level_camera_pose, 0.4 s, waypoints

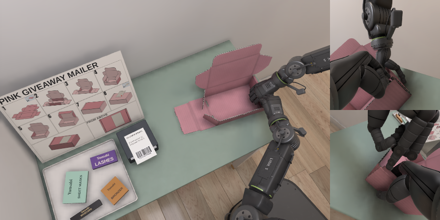R 383 943 468, 4 100 2, -93 5 -35, 16, tips 13 24 104, 17 53 105, 4 53 105, -10 55 102, -23 57 92. L 390 884 432, -3 84 53, 4 54 -84, 0, tips 18 -37 67, 14 -43 105, 5 -36 63, -9 -34 55, -19 -33 51. Base. Camera 1738, 0 91 41, 100 0 0
R596736367504600502407505465016t500500500i500500500m500500500r500500500l500500500 L597721358497584553504554416000t500500500i500500500m500500500r500500500l500500500 B500500500

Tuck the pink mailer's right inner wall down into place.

R596737367505600501407505463018i501503500m500502500 L597725357496585553506553415000t500499500i501505499m500499501r500500501
